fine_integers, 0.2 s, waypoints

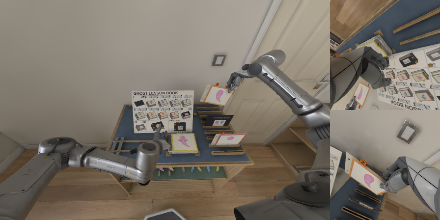R 637 -531 1100, -1 19 -98, 98 -18 -5, 0, tips 17 41 134, 25 57 136, 7 56 134, -11 55 132. L 517 -83 963, 97 -23 -5, 16 49 86, 36, tips 14 -25 134, 26 -77 135, 7 -77 135, -11 -43 71. Base. Head -12 41. Camera 137 -20 1462, 73 -15 -67, -20 -98 0
63690,-53065,110022,-22936,-19011,-1678,0,1700,4127,13432,2540,5729,13573,696,5635,13416,-1066,5488,13168,51727,-8275,96308,9811,13352,6131,3582,1438,-2496,13385,2587,-7703,13535,685,-7694,13511,-1067,-4340,7104,0,0,0,-2053,7238

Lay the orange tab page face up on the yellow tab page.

61981,-51456,109814,-22462,-18602,-2105,0,1999,6724,12332,2207,4293,12950,622,4974,13062,-1107,5079,13030,51858,-8191,96679,10348,11810,6596,3607,1386,-2486,13382,2584,-7706,13533,682,-7748,13508,-1070,-4300,7048,-4,1,3,-2053,7238
